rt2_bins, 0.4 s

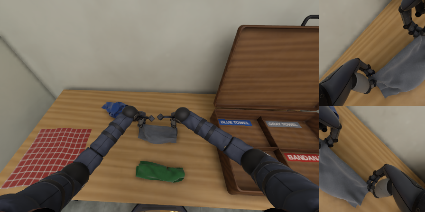R 544 -88 81, -17 -1 -98, 98 4 -18, 0, tips 15 41 123, 23 54 125, 6 54 125, -10 43 56, -22 41 51. L 559 110 68, -17 4 -98, -96 23 18, 1, tips 16 -38 123, 23 -53 124, 6 -53 125, -10 -43 56, -22 -42 51. Base. Head 0 50. Camera 127 0 771, 64 0 -77, 0 -100 0

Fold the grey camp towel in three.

0 152 127 113 128 128 128 255 128 128 128 128 128 128 128 128 128 128 128 128 128 128 128 152 127 116 128 128 128 255 128 128 128 128 128 128 128 128 128 128 128 128 128 128 128 128 128 128 128 128
